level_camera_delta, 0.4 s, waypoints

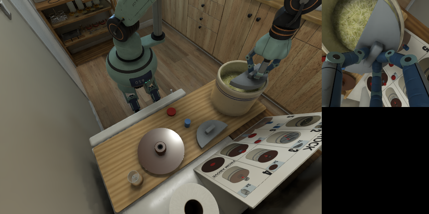R 319 415 411, 0 100 0, 54 0 -84, 9, tips 0 -19 145, 6 7 141, -6 7 141. Base. Camera 647, -6 83 56, 100 8 0

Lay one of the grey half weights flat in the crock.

R501521499500500500491t500518491i488489491m512489491 B500500500
